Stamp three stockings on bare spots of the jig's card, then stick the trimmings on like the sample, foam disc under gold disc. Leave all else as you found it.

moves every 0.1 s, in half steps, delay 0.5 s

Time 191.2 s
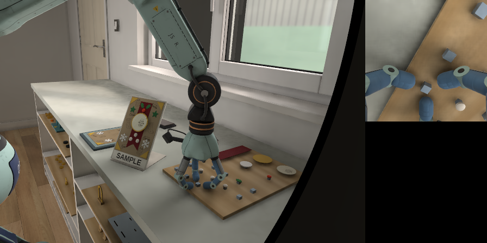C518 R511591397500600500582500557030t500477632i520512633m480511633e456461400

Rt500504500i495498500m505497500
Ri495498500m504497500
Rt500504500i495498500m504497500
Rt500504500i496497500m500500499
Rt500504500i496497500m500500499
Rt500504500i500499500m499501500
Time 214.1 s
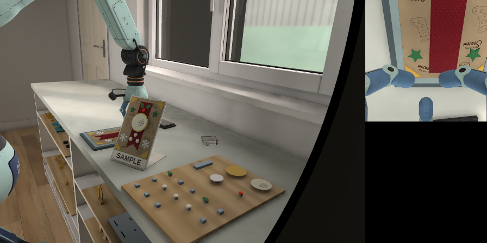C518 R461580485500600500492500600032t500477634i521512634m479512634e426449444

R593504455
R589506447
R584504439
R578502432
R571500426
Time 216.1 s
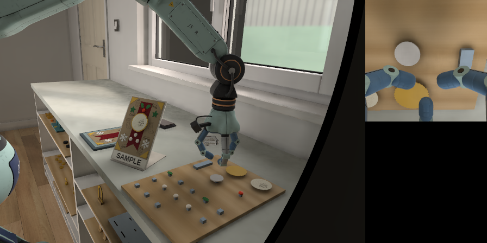C518 R525580410500600500490500599030t500477632i520511632m480511632e457464405

R486504463
R490504480
R495502492
hold
hold
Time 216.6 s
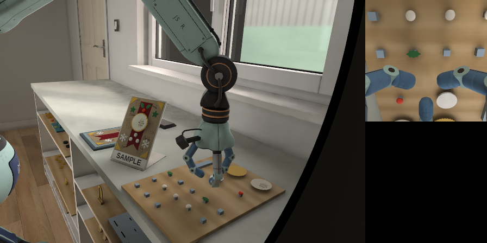C518 R517580386500600500490500600030t500477632i520511632m480511632e454458393

hold
R500512500500498500500
R501526498
R501534498
R501534498
R500526500500498500500
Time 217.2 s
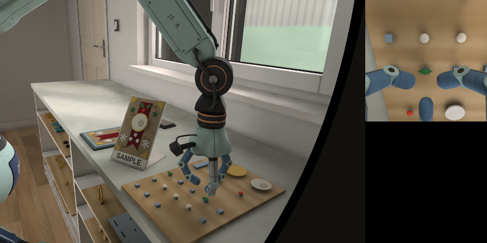C518 R515581380500600500490500600030t500477632i520511632m480511632e454457391

R502514501
R500508500
hold
hold
hold
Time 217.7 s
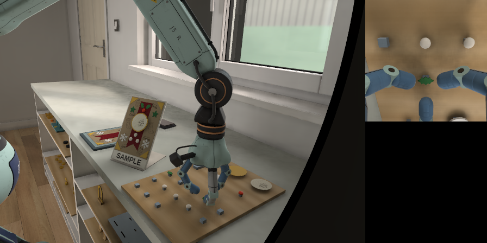C518 R515588380500600500489500599030t500477632i520511632m480511632e456461390

Rt500503500i496498500m504498500
hold
Rt500504500i496498500m504498500
Rt500504500i496498500m504498500
Ri496498500m504498500
Rt500504500i496498500m504497500
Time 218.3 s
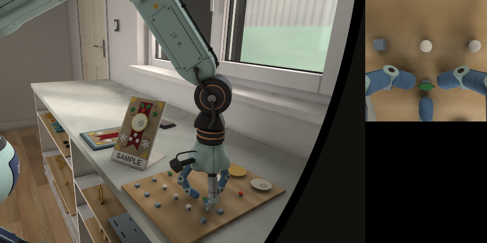C518 R515590380500600500488500599030t500477632i520511632m480511632e457463390

Rt500504500i496497500m504497500
Rt500504500i496497500m504497500
Rt500504500i496497500m504498500
Rt500499500i500500499m504498500
Rt500501499i498499498m501500499
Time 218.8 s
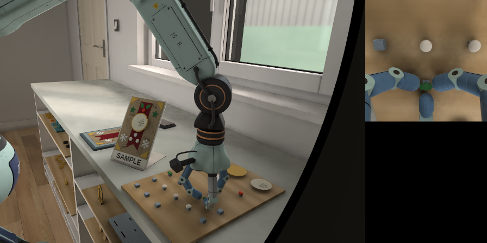C518 R515590380500600500488500599017t500483633i514508633m486508633e457463390

Ri497499498m502499498
hold
hold
R502500501
R503498499
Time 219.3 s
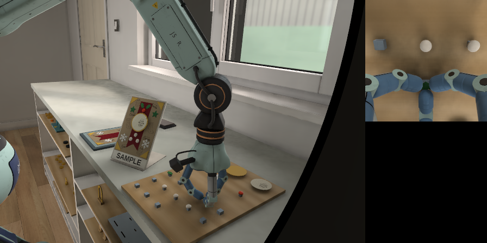C518 R515589380500600500488500599010t500486633i511506633m490505633e457462390

hold
R500498500
hold
hold
R498498499
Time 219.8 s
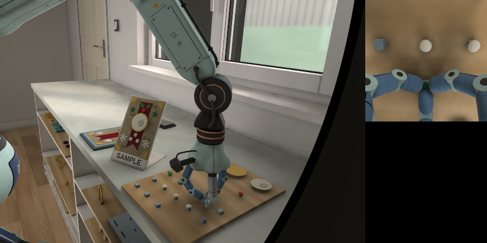C518 R515590380500600500488500599009t500486633i511506633m490505633e457463390

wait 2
R500496500
R501486503
R503474510
R511466536
R520466562500502500500
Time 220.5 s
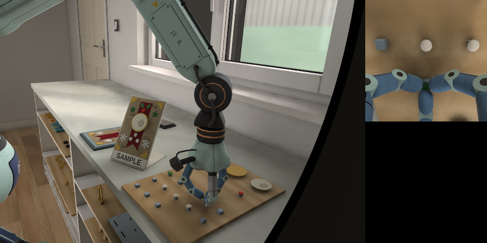C518 R515589379500600500488500599009t500486633i511506633m490505633e457462390

R530478581500510500500
R534492593500518500500
R535500598500526500500
R529504596502530501500
R521502601502534501500
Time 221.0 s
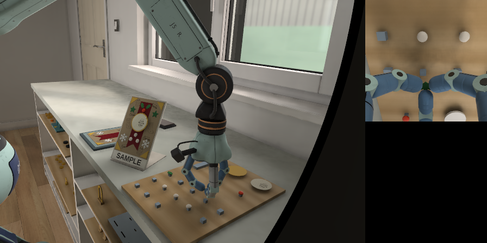C518 R516584383500600500488500599009t500486633i511506633m490505633e455459392

R509502605500538500500
R500502606501540498500i498498498m502500499
R492502605503540499500
R482498604502540501500
R472498601500540500500
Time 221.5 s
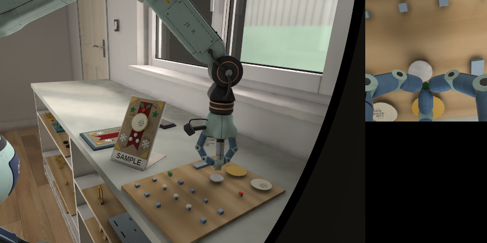C518 R524581408500600500508500600009t500486633i511506633m490505633e457464404

R463498597500540500500
R452500593502536501500
R443502588503532499500
R438502578500528500500
R430500570500518500500
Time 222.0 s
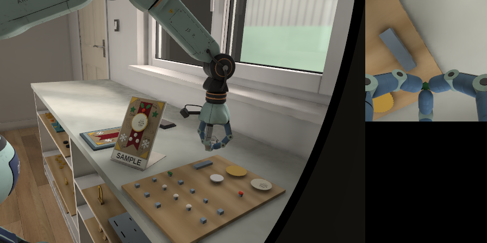C518 R523581437500600500544500590009t500486633i511506633m490505632e455468419

R425496567502510501500
R419496560
R414498556
R411500551
R411500547
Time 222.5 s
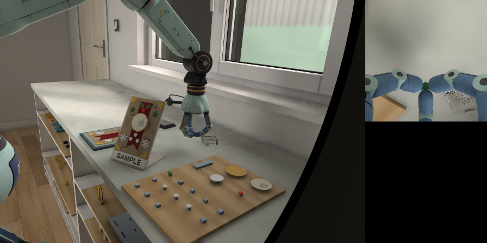C518 R510582462500600499571500571009t500486633i511506633m490505632e449465432

R408502543
R404502542
R404500542
R411502536
R426508529
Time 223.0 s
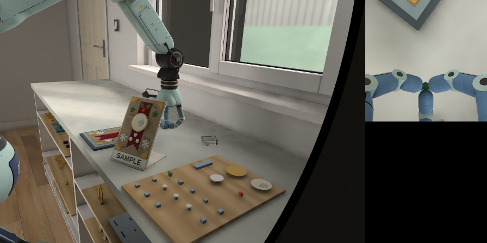C518 R487581479500600500574500568009t500486633i511506633m490505632e438458440

R441516521
R464526511
R484534503
R496530501
R500520500
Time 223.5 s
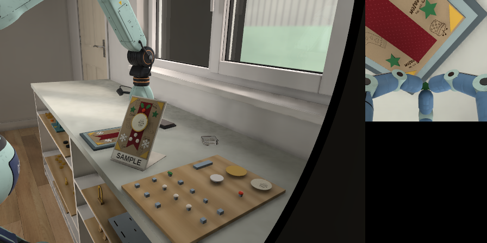C518 R461581490500600500574500568009t500486633i511506633m490505632e426452447

R500510500
hold
hold
R501502498
R499506497
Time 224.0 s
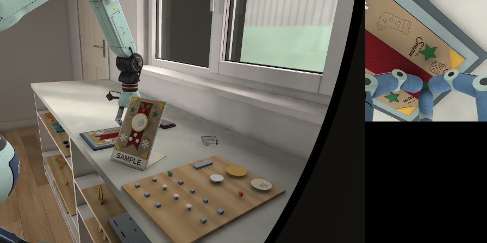C518 R452588493500600500574500568009t500486633i511506633m490505632e424455451

R500506500
R499504502
R500504500
R500504500
hold
hold
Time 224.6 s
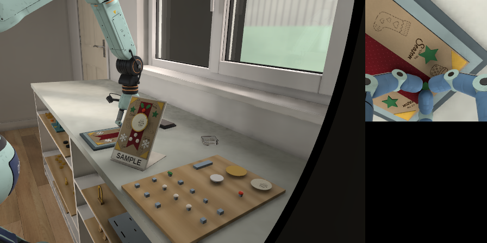C518 R452590493500600500574500568009t500486633i511506633m490505632e425456452

hold
Ri499500499m501500500
Rt500501500i499500500m501500500
Rt500498500i502501500m498501500
Rt500495500i504502500m496502500
hold
Rt500497500m496502500
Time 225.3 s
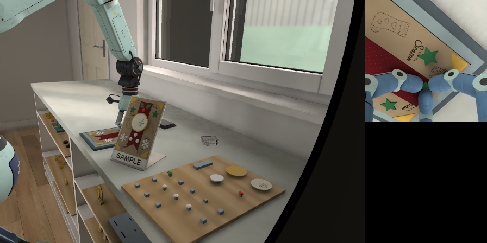C518 R452591493500600500574500568009t500486633i511506633m490505632e425456452

Ri502502500m497502500
Ri501501500
Rm499501500
R500498500
R502496501
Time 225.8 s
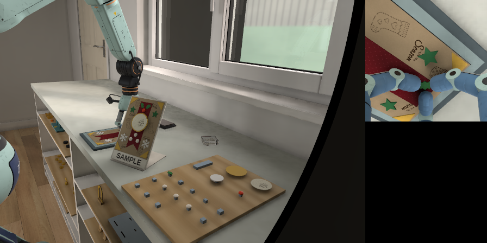C518 R452591493500600500574500568016t500483632i514507632m487507632e425456452

R500494500
R500496500
hold
hold
Rt500505500i496498500m504498500
hold
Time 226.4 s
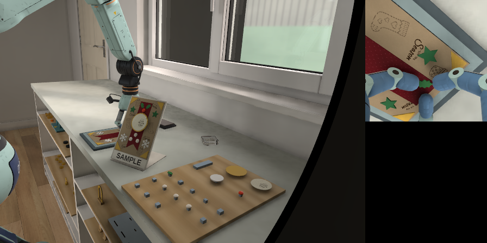C518 R452590493500600500574500568020t500482632i515509632m485509633e425456452

Rt500505500i496498500m504498500
Rt500504500i496498500m504497500
Rt500504500i496498500m504497500
Rt500504500i496498500m504497500
Rt500504500i496497500m505498500
Rt500504500i496497500m505498500
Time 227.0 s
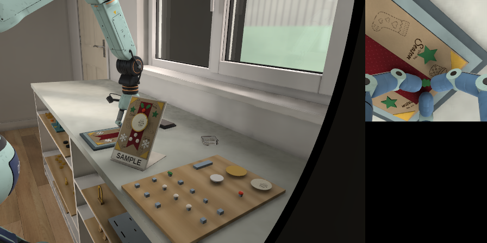C518 R452590493500600500574500568013t500486632i512507633m487507633e425456452

Rt500505500i496497500m504498500
Rt500502499i497498498m503498498
Rt500505497i493496495m507496495
R498502499t500507495i490495492m510494492
R499506497
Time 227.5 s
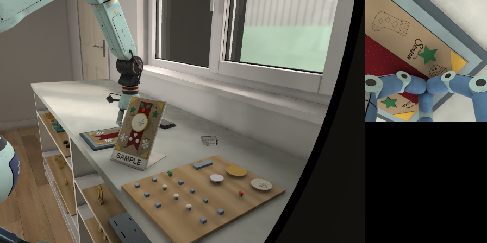C518 R452590493500600500574500568001t500492633i508504633m493504633e425456452

R499510497
R498510499
R498512499
hold
hold
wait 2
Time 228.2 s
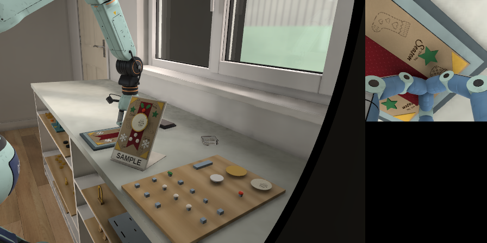C518 R452591493500600501574500568000t500494633i507503633m494504633e425456452

R497496497498496499500t500504497i492497495m507496495
R497478497498492499500t500496499i500501498m499501498
R501446498500492500500t500487501i509506499m490506499
R501418498500492500500t500485501i513508500m487507500
R500402500500490500500t500488501
R501394504500488500500
R500400500499488502500
R495404492499486502500
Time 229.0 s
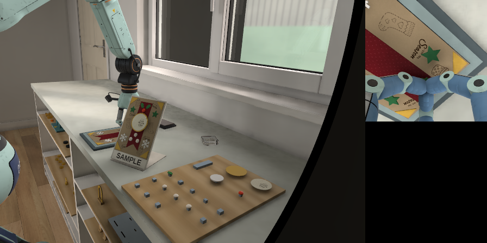C518 R452587493500600500571500570000t500492632i507504632m493504632e424455452

R480420467498486499500
R461442443498486499500
R451466425499486502500
R446488413499486502500
R447496406497484501500
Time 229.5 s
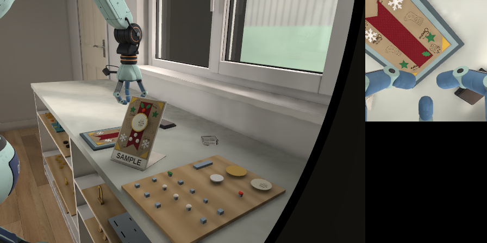C518 R452560492500600501563500577029t500478633i520511633m481511633e416439441

R449496405497484501500
R473496405499484502500
R499498402500484500500
R539498410498484499500
R569498421497484501500
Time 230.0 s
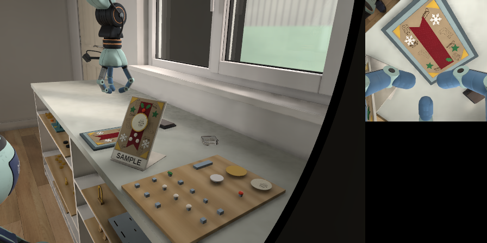C518 R440549474500600500552499585029t500477633i520511633m481511633e405426425

R584500432497484501500
R586498439498484499500
R588498438498482499500
R589498434498482499500
R588502434499484497500
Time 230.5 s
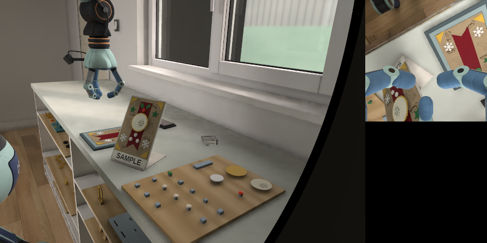C518 R440548448500600501538499593029t500477633i520511633m481511633e398419411

R588504434499486497500
R588506434496484499500
R588508434496484499500
R584516437499486497500
R579532441499486497500
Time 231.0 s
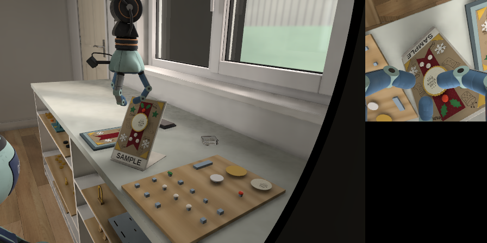C518 R463547431499600501522499598029t500477633i520511633m481511633e407421409

R560564458498486499500
R539590476498488499500
R520596492501488498500
R506588502501488498500
R501574504499490497500
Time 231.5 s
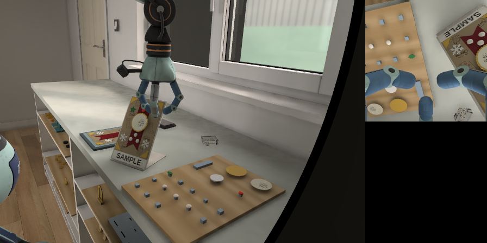C518 R486550413500600500508500600029t500477633i520511633m481511633e421427406

R501556503499490497500
R500538500501492498500
R499524497501492498500
R501510498
hold
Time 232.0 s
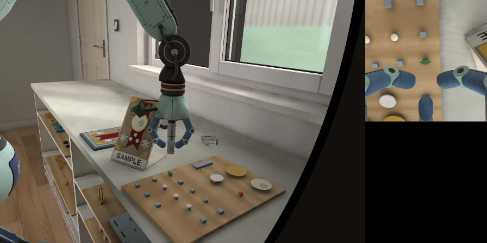C518 R493573409499600500496500600029t500477633i520511633m481511633e439441405

R500500500
hold
R500502500
R500512500
R501522503
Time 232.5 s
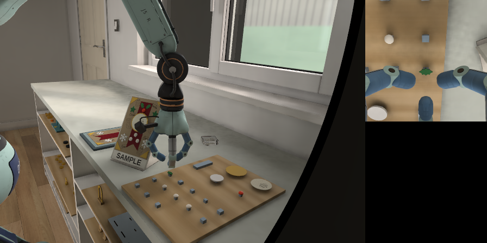C518 R493581408501600500489500599029t500477633i520511633m481511633e444446406

R501532503
R499534502
R498528499500498500500
R498516499
R498508499
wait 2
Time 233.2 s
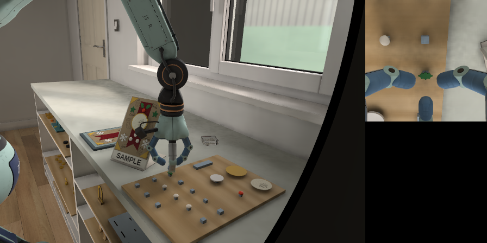C518 R493585409500600500489500599029t500477633i520511633m481511633e446449407

Rt500506500i495497500m505497500
hold
Rt500506499m505497499
Rt500504499i495497499m505497499
Rt500503500i495497500m505497500
Rt500503500i495497500m505498500
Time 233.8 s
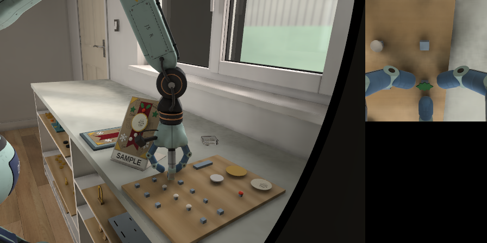C518 R493590409500600500488500599029t500477633i520511633m481511633e449452407

Rt500498500i495498500m505498500
Rt500498500i495497500m505497500
Ri497499500m501500500
Rt500503499i498499498m502499498
hold
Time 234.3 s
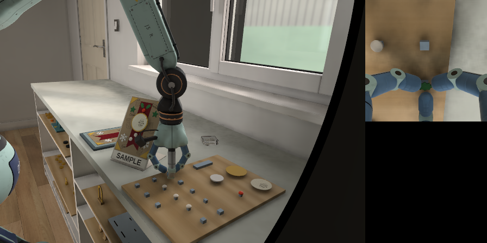C518 R493589409500600500488500599014t500485632i513507633m487507633e449452407

hold
hold
hold
hold
hold
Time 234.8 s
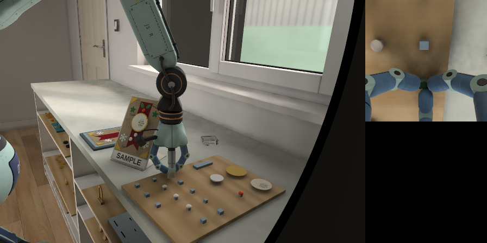C518 R493589409500600500488500599010t500484633i510505634m490505634e448452407

hold
hold
R502500501
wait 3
R500498500
R501498498
R501498498
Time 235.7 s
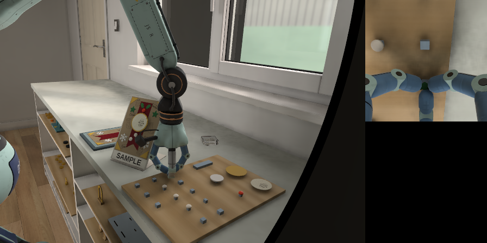C518 R493589409500600500488500599009t500485632i510505633m490506633e449452407

R500496500
R502484501
R506472506
R526468528499498502500
R549472554500492500500
R563480572500482500500
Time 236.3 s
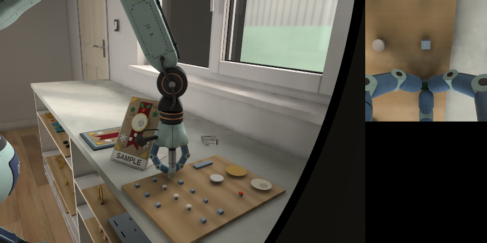C518 R493589408500600500488500599009t500486632i510505633m490506633e448452407

R568490582500472500500
R560498587500464500500
R549500594500458500500
R531500598503458499500
R511498600503456499500
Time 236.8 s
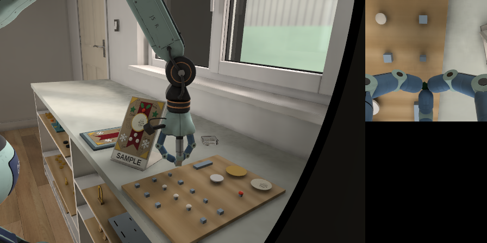C518 R499582415500600500486500599008t500486632i510505633m490505633e447450409

R490496598501454498500
R470496600500454500500
R451498595500458500500
R439500586502464501500
R429500579502472501500
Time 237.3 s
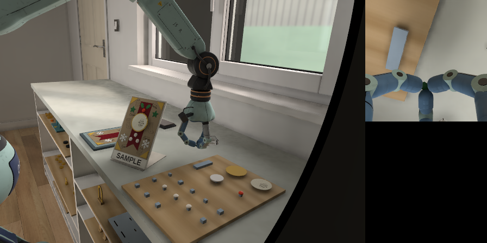C518 R513581440500600500453500588008t500486632i510505633m490505633e451461421

R421500572500480500500
R414502562
R408504554502498501500
R407504545
R407500539
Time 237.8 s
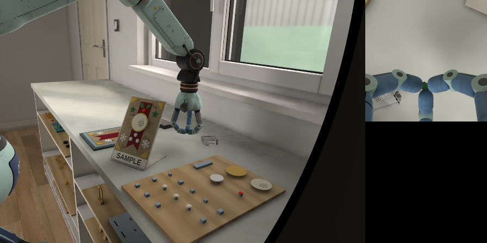C518 R504580466500600499422500562008t500486632i510505633m490505633e446462433

R407500534
R411502530
R419508518
R432514505
R460528498
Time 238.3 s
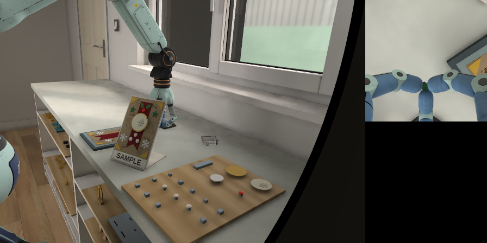C518 R480581483500600500416500555008t500486632i510505633m490505633e435456442

R484538498
R496532499
R500518500
R500508500
hold
